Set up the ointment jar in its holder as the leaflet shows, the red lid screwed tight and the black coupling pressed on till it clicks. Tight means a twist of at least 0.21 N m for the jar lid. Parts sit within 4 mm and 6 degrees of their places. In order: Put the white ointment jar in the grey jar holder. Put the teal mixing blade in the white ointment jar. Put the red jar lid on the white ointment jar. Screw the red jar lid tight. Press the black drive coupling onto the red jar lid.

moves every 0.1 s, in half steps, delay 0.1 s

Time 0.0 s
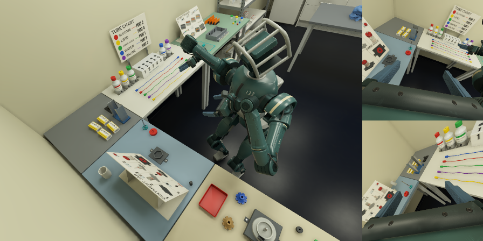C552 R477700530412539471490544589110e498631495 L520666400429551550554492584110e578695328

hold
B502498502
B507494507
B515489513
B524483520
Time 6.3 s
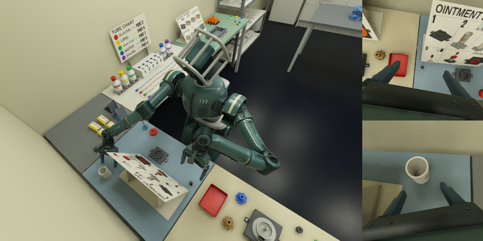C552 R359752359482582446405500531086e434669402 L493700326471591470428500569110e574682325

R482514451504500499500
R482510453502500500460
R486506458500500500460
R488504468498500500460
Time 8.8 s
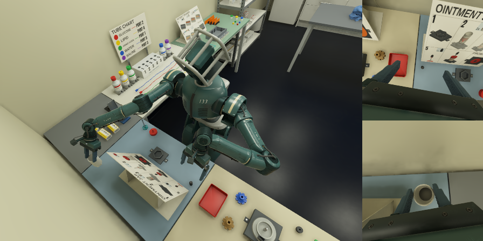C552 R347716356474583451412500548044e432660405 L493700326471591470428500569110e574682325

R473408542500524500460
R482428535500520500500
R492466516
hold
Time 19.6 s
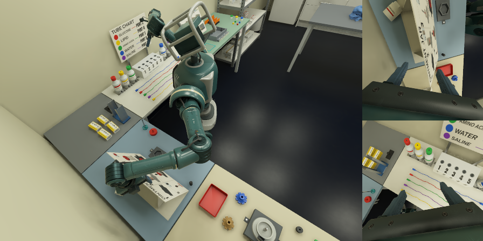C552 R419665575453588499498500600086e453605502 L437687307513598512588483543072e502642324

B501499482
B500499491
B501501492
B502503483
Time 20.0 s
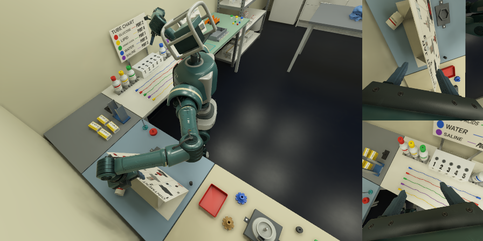C552 R425665580453588502503500600086e456605505 L430687311513598512590483539072e495642325

B504505466
B506507451
B508509439
B508510432
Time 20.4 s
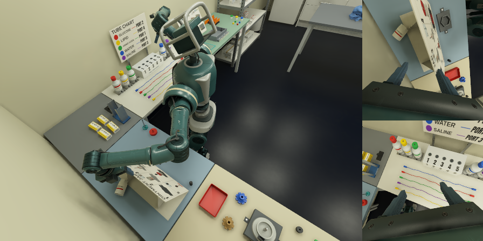C552 R437665587454588507513500599086e459605508 L413687319514598511594483529072e482642325

B509511427
B509511426
B508510430
B507509437
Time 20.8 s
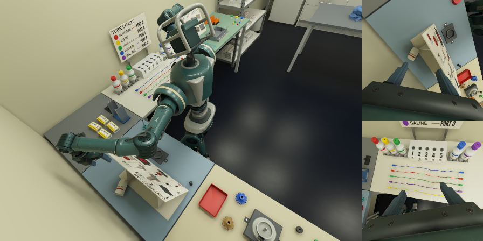C552 R462665596456588516534500594086e467605515 L382687339516598507598483509072e451642331

B506508447
B505506460
B503504475
hold
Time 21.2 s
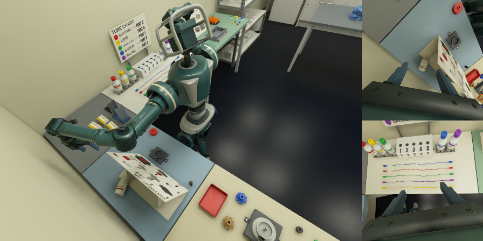C552 R480665599459588522547500588086e474605518 L364687356517598505598483495072e429642339

hold
hold
hold
hold
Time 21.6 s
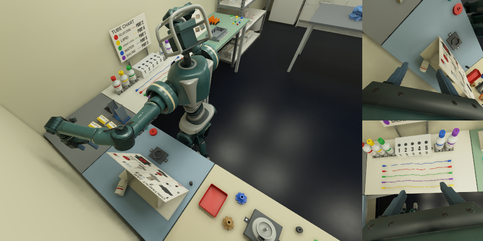C552 R481665599459588523548500588086e475605518 L363687357517598505598483494072e427642340

L487516497498508500500e489498505
L476534494498514500500e480492511
L467556490498520500500
L465572484496522501500
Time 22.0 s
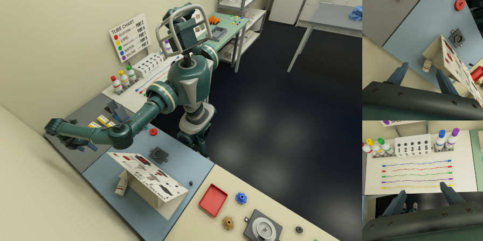C552 R481665599459588523548500588086e475605518 L360692356517598503598483488072e425641341

L479580481496516501500
L497580478498508500500
L509576479
L514572480
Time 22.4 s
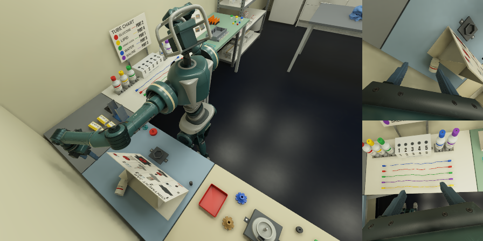C552 R480665599459588523548500588086e475605518 L356708352517598499596483478072e420644342

L516574480
L515574478
L516574480
L517572477
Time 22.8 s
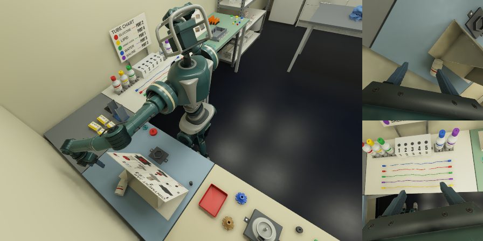C552 R481665599459588523548500588086e475605518 L359724348517599499596483478072e420644342

L521566476
L526558471
L529542468
L535530467e517498492
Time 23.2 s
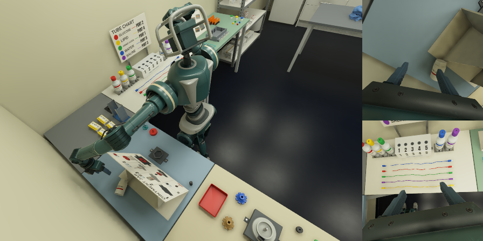C552 R481665599459588523548500588086e475605518 L364738343517599500596483479072e419646342

L537522466
L539520466
L539520466
L539520466
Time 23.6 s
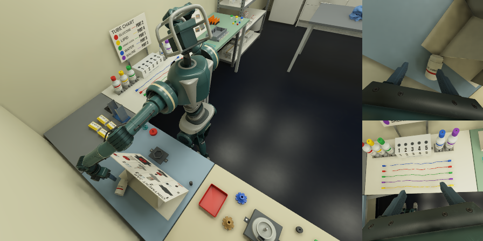C552 R481665599459588523548500588086e475605518 L372743335517599500596484479072e422645341

L539520466
L539518466498498500500
L534516469
L529514474500500500500
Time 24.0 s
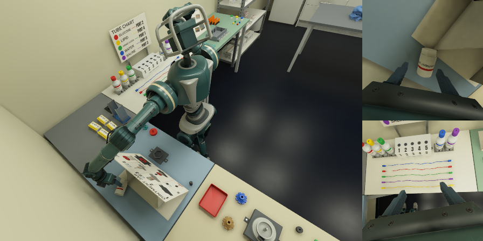C552 R481665599459588523548500588086e475605518 L380747328517599499597484480072e425643340

L515508484
L505502495
hold
hold
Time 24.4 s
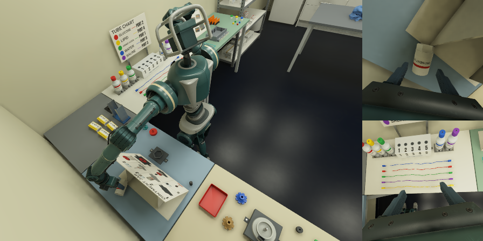C552 R481665599459588523548500588086e475605518 L383748326517599499596484479072e426643340

hold
L500512500500498500500
L502526501502496500500
L503534503502496501500
L503532503500496502500
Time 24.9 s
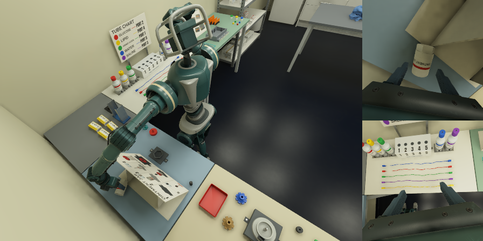C552 R481665599459588523548500588086e475605518 L383751326517599500597484481072e425644340

L504530501
L504530501
L504528499
L504522501
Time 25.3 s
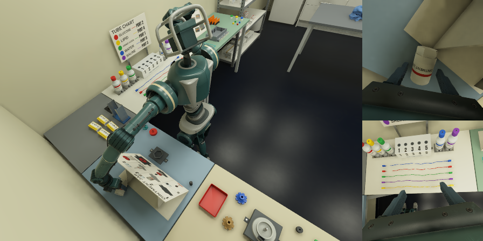C552 R481665599459588523548500588086e475605518 L384758326516599500597484482072e423647340

L502512500
hold
hold
L500500500500500500460
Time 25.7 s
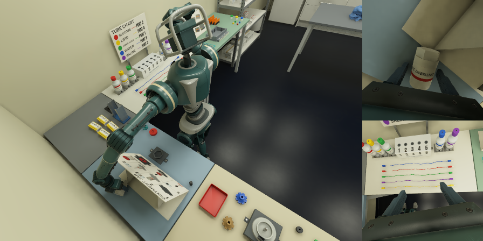C552 R481665599459588523548500588086e475605518 L384761326516599500597484482072e421649341

L500500500500500500460
L500500500500500500460
L500500500500500500460
L500500500500500500460
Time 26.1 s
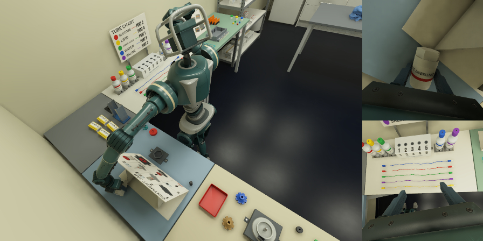C552 R481665599459588523548500588086e475605518 L384761326516599500597484482052e421649341

L500500500500500500490
L500500500500500500490
L500500500500500500490
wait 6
L498484500
L494466501
L490450502e525482492
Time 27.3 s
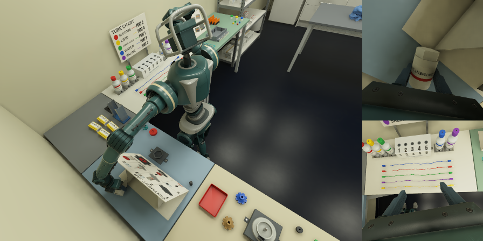C552 R480665599459588523548500588086e475605518 L384760326516599501597484482051e422648341

L485446506
L472452519500502500500
L459460533
L451466543500502498500
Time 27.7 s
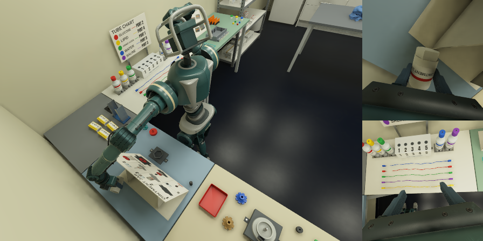C552 R481665599459588523548500588086e475605518 L380749328516599500597485482051e426644340

L448468546500502498500
L448468546
L448468546500502500500
L451460545
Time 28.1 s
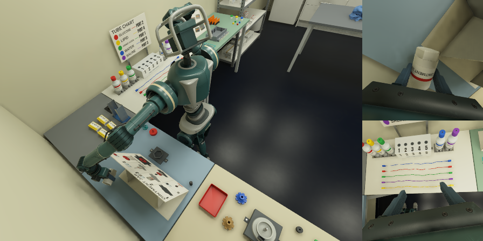C552 R481665599459588523548499588086e475605518 L370742337517599500597484480051e422645341

L457446544500502500500
L465428540
L473418533500502500500
L477410531
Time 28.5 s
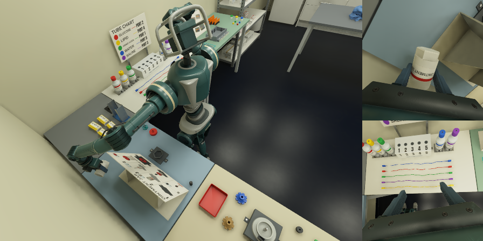C552 R480665599459588523548499588086e475605518 L361730346517599499596483479051e420645342

L477408532e502498500
L481410538e496504501
L486416545501496498500e490508502
L500430566502488493500
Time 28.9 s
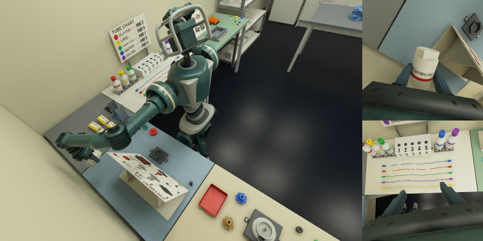C552 R481665599459588523548499588086e475605518 L356711353516599499596484478051e420644342

L515450587503480489500
L527470602504474484500
L532482605506470484500
L537490608508468484500
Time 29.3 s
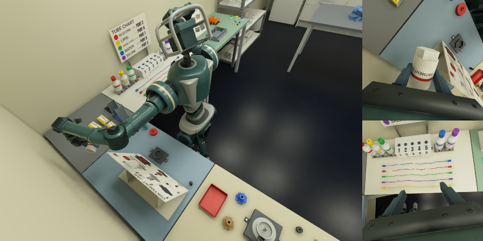C552 R481665599459588523548500588086e475605518 L359700370523597503597477490051e417646344

L539496608508468484500
L541500607509468485500
L539504608511468485500
L542506609511468487500
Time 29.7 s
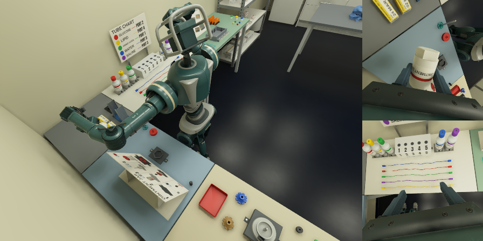C552 R481665599459588523548500588086e475605518 L366698389531594513594468508051e413649345

L541510607513468486500
L541510607513466486500
L541512607514466488500
L540512610514466490500
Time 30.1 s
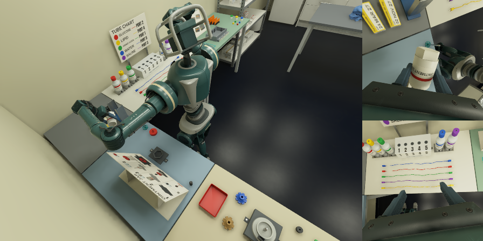C552 R481665599459588523548499588086e475605518 L375700415536588530585456529051e410652347

L539510608516468490500
L536506604516468490500
L533504599517470492500
L523504577513476495500
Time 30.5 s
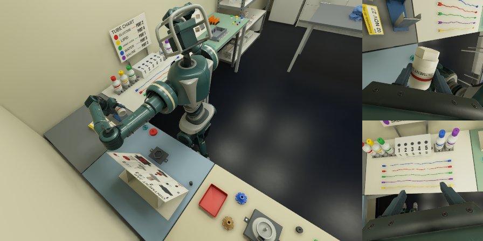C552 R481665599459588523548499588086e475605518 L383702434534583544575447541051e406656349

L515502552510484498500
L507500527
L502500510502498500500
hold
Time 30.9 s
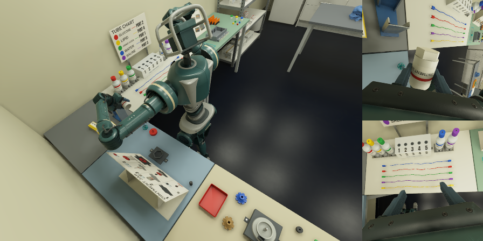C552 R481665599459588523548500588086e475605518 L388702449530578555566441547051e404659351

hold
B500500501
B498497510
B496493527
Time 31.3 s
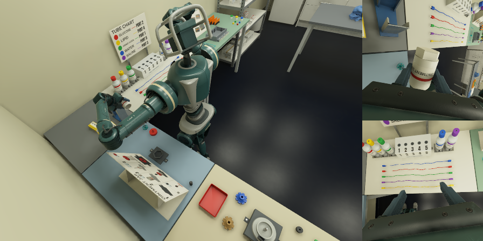C552 R480665599459588523548500588086e474605518 L388702449530578556565441547051e404659351

B493489545
B491486558
B490485562
B491486559
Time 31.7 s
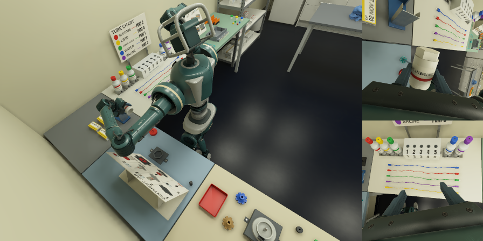C552 R465665597456588517535500594086e471605517 L394702435522578559558441556051e420659342

B493488551
B495491536
B498496516
B499499507
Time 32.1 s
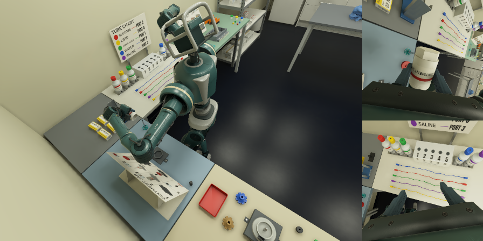C552 R451665593455588511522499597086e467605514 L401702423514578562551441563051e443659334

B498501510
B495500521
B493500531
B491499541
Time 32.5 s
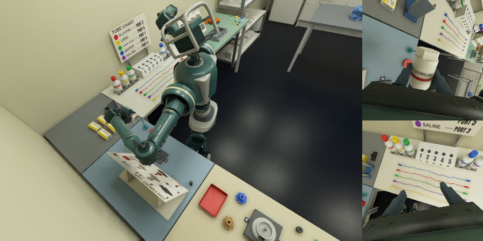C552 R446665590454588509518500598086e465605512 L404703418512578562548441565051e448659331

B489499549
B488498557
B487498563
B485498569
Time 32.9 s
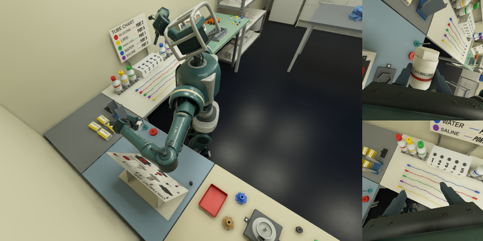C552 R430665577453588502503500600086e462605504 L414702402502578563538441571051e469659323

B484498575
B483498578
B483497581
B482497583
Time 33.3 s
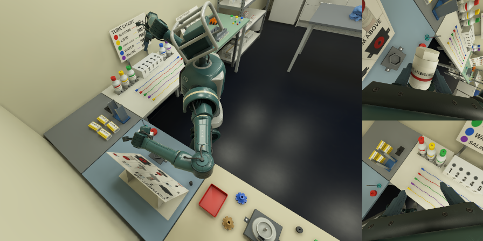C552 R411665555454588492481500598086e458605491 L434702380488578562521441578051e504659316

B482497584
B482498583
B483498582
B483498580
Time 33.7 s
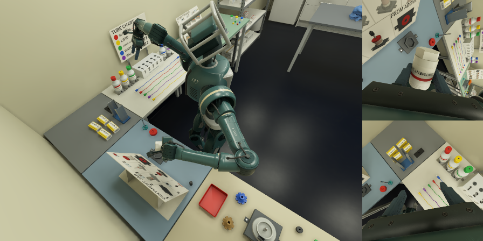C552 R397665527457588481458500591086e458605476 L462702363473578557501441581051e545659317

B484498575
B485498571
B486498566
B487498559
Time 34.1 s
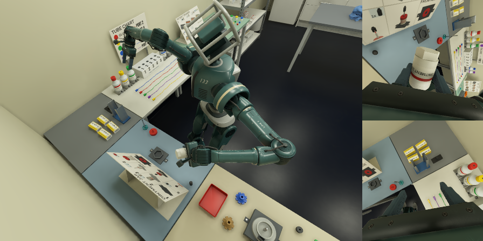C552 R390665499463588472439499579086e460605462 L489702353461578550484441579051e581659326

B489499552
B491499543
B493499535
B494499525
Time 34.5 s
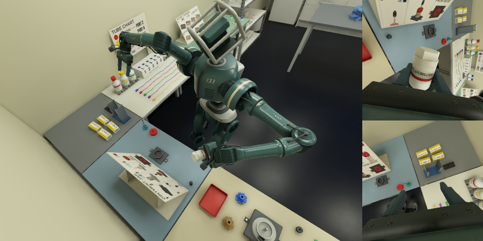C552 R389665480467588467428499570086e464605453 L508702350455578544473441576051e605659338

B496500517
hold
hold
hold
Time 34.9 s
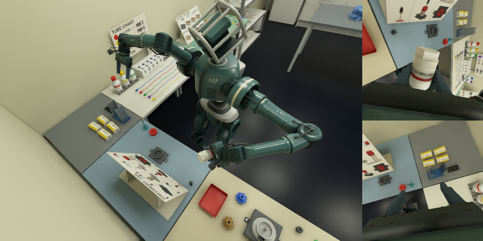C552 R389665474468588465426499567086e466605450 L513702349453578542469441575051e612659343

hold
hold
hold
hold
hold
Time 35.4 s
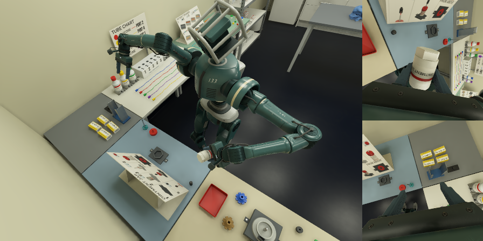C552 R389665474468588465426500567086e466605450 L513702349453578542469441575051e612659342

R485494516511502501500 L485506508506490490500
R469488534526504504500 L467512516514480482500
R447480559545508505500 L448518523522472472500
R432474575557510506500 L439522528527464467500
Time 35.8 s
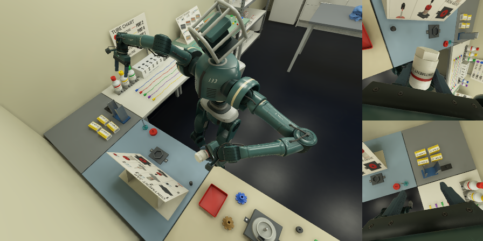C552 R385663479466591477427490568086e464606449 L509704351456579543458439567051e608663340

R422462585566510508500 L432524533533460465500
R418452586573510511500 L431524536535460467500
R417438580581512513500 L431522536537460468500
R420426567586512514500 L433520535538460472500
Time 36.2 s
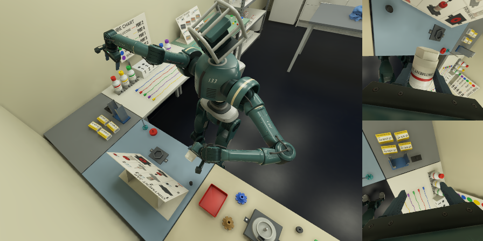C552 R368654496460588525434454559086e455616446 L494709358462577551428441536051e591677334

R424416550588510515500 L433520535539460476500
R427410530591508517500 L428518534542460479500
R432408507593506516500 L428518534543460483500
R434410481595504518500 L426518535546458486500
